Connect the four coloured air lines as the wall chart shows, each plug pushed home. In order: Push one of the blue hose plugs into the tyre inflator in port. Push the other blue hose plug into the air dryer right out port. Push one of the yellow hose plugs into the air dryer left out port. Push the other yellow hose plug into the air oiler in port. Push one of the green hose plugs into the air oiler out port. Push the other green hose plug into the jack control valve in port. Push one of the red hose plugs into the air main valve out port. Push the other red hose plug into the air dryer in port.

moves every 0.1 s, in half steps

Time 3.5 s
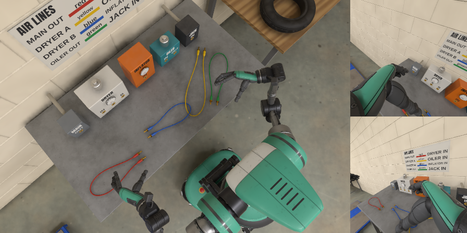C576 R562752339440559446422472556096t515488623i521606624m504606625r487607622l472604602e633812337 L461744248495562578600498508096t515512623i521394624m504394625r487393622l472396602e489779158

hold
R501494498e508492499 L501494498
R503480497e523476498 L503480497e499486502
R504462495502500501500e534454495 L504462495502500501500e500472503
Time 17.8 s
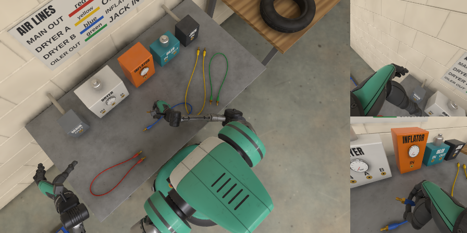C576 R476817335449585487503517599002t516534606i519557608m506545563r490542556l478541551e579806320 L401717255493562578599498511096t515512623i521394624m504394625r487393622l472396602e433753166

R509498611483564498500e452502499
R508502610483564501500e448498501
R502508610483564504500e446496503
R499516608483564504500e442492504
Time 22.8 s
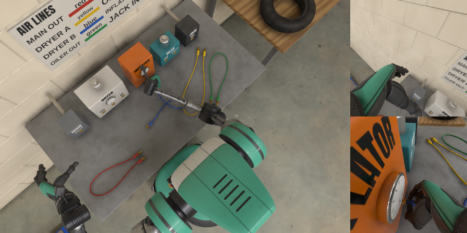C576 R464832385444580524576536554001t513535606i518558608m506545563r490543556l478541551e548796325 L402716254493562578599498511096t515512623i521394624m504394625r487393622l472396602e433753166

hold
R490496508503498503500
R496496502
R500498497
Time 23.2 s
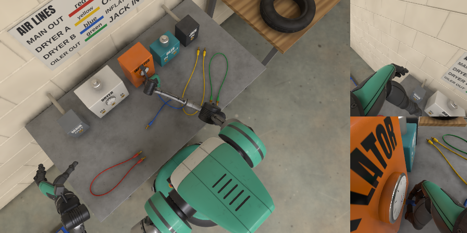C576 R464832386444579524575536555001t513535606i519558608m506545563r490543555l478541551e548797325 L402717255493562578599498511096t515512623i521394624m504394625r487393622l472396602e433753166

R503498494
R503498494
hold
hold
hold
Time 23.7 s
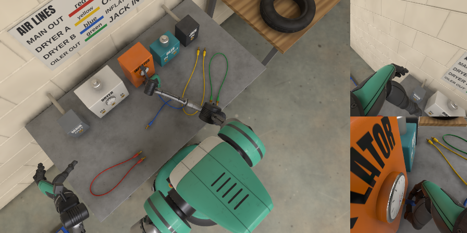C576 R464832385444579524575536555002t515535606i519557609m506545563r490543555l478541551e549797325 L401717255493562578599498511096t515512623i521394624m504394625r487393622l472396602e433753166

R500498497t505517489i503483488m500499503r500499502l500499501
Rt503504497i500497496m500498507r500498506l501499503
R500496497t503494501i499508499m500499507r500499507l501498507
R508484491t502492502i498509499m500500506r500498509l501499505
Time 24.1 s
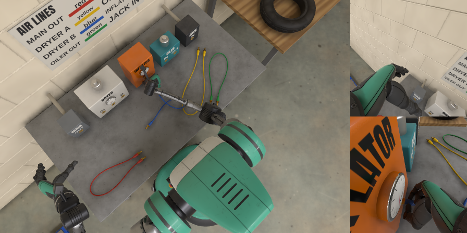C576 R464831385444579524575537555005t517532606i518562608m506543569r490541561l479539555e549797325 L401717255493562578599498511096t515512623i521394624m504394625r487393622l472396602e433753166

R518468481t502491502i499509499m500500505r500499507l500499504
R532452465501490499500t500496500i499504500m500500504l500500503e540512507
R540442447504476496500i500500501r500500501l500500502e559512510
R535456435507454493500t500501499i500499501l500500502
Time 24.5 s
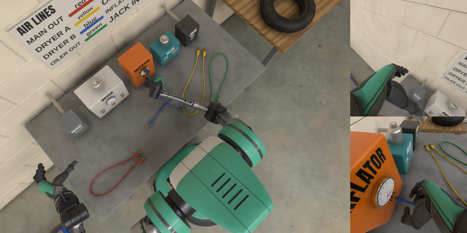C576 R471821376443580519569534564014t517526607i517567608m506544574r490540567l478539559e557799326 L401717255493562578599498511096t515512623i521394624m504394625r487393622l472396602e433753166

R522476428509436490500i500499500
R511494429511426491500
R504498430514424494500
R501504431515424495500e573492515
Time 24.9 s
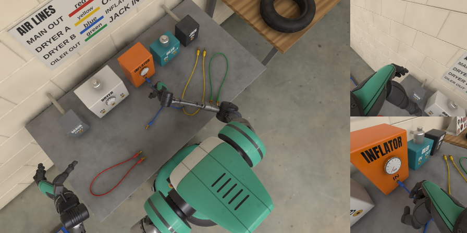C576 R473820361443582497529524593013t517527607i517567608m506544574r490540567l478539560e572801327 L401717255493562578599498511096t515512623i521394624m504394625r487393622l472396602e433753166

R501504431514426497500e567484518
R500508432514426499500
R497508432516424501500
R498510431514424502500
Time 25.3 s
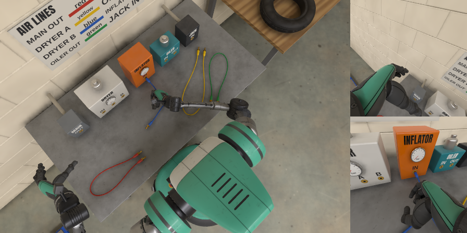C576 R473821346451584478478513597013t518527607i517567608m506544574r490540567l478539560e584798330 L401717255493562578599498511096t515512623i521394624m504394625r487393622l472396602e433753166

R498510434514424505500
R497516435512428508500
R497522438510432509500
R499532442508444510500
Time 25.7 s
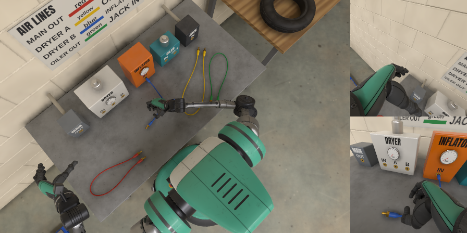C576 R473825332462585463434503575013t518527607i517567608m506544574r490540567l478539560e592793333 L401717255493562578599498511096t515512623i521394624m504394625r487393622l472396602e433753166

R498542449505458507500
R498544463502476504500
R499536477
R501522490
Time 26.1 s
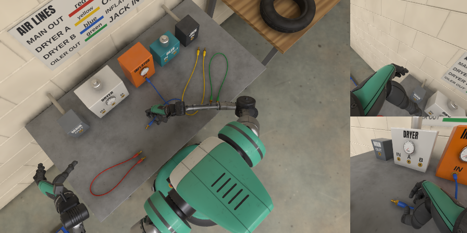C576 R473833325466585459423500564013t518527607i517567608m506544574r490540567l478539560e593794332 L401717255493562578599498511096t515512623i521394624m504394625r487393622l472396602e433753166

R498508496500500500500
hold
hold
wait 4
R494506495500502500500
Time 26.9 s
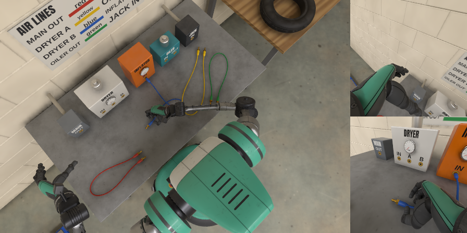C576 R472834325466585459423500564013t518527607i517567608m506544574r490540567l478539560e593794332 L401717255493562578599498511096t515512623i521394624m504394625r487393622l472396602e433753166

R487516488
R484526482500502500500e485516489
R485530484500502500500e487516488
R490528488e490514488
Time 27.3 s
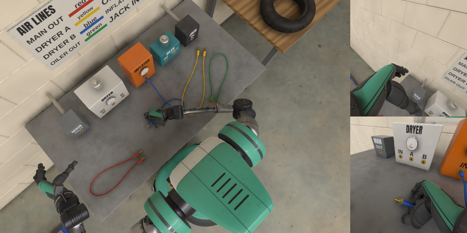C576 R469838322465585460424500565013t518527607i517567608m506544574r490540567l478539560e590797329 L401717255493562578599498511096t515512623i521394624m504394625r487393622l472396602e433753166

R494522492e494510489
R498510496e497504494
Re500502497
hold
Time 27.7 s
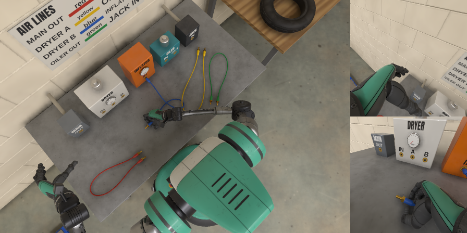C576 R469841321465585460424500565013t518527607i517567608m506544574r490540566l478539560e590798328 L401717255493562578599498511096t515512623i521394624m504394625r487393622l472396602e433753166

R499502499m500500501
Rt500502500i500497500
Rt500504500i501495500
R500500500t500504500
